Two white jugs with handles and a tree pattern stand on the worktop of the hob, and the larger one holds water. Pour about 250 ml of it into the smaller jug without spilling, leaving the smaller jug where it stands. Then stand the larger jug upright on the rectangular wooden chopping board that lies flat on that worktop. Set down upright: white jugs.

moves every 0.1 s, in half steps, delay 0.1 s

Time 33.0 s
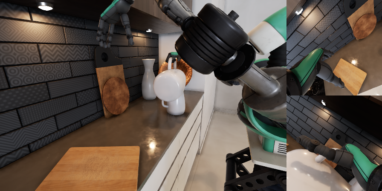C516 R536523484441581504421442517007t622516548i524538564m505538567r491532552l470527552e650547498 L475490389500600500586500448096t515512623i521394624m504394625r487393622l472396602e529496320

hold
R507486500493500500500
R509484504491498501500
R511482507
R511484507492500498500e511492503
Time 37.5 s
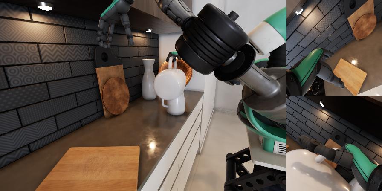C516 R537522485440580501421441518007t622516548i524537564m505538567r491532552l470527552e652546498 L475490389500600500586500448096t515512623i521394624m504394625r487393622l472396602e529496320

hold
R504490495
R502492492498500497500
R500496486503500493500
R498498478509500492500
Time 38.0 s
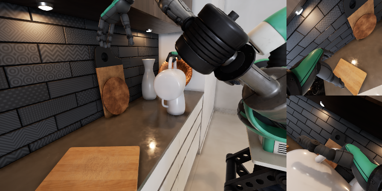C516 R536522485440580502421441518007t622516548i524537564m505538567r491532552l470527552e652546498 L475490389500600500586500448096t515512623i521394624m504394625r487393622l472396602e529496320

R495500473511500491500
R495500473513500490500
R495500473513500490500
R495500477511500491500
R497500480507500493500
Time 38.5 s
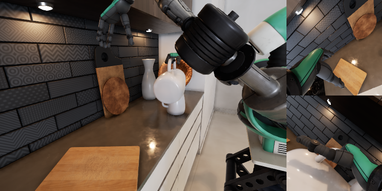C516 R534525480445583512418444510007t622516548i524538564m505538567r491532552l470527552e646546498 L475490389500600500586500448096t515512623i521394624m504394625r487393622l472396602e529496320

R502498487506500494500
R504496491
R503492493500500496500
hold
hold
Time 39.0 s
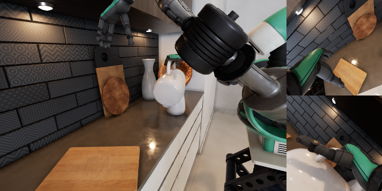C516 R533527478447583517416446507007t622516548i524538564m505538567r491532552l470527552e644547498 L475490389500600500586500448096t515512623i521394624m504394625r487393622l472396602e529496320

hold
R507488496
hold
hold
hold
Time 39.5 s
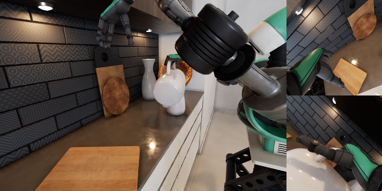C516 R533527478447583517416446507007t622516548i524538564m505538567r491532552l470527552e644546498 L475490389500600500586500448096t515512623i521394624m504394625r487393622l472396602e529496320

hold
hold
R506490499
hold
hold
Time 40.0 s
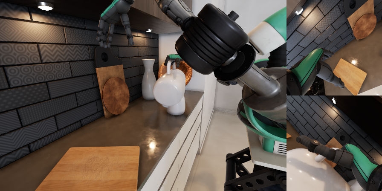C516 R533527478447583517416446507007t622516548i524538564m505538567r491532552l470527552e644546498 L475490389500600500586500448096t515512623i521394624m504394625r487393622l472396602e529496320

R505488497
hold
hold
hold
hold
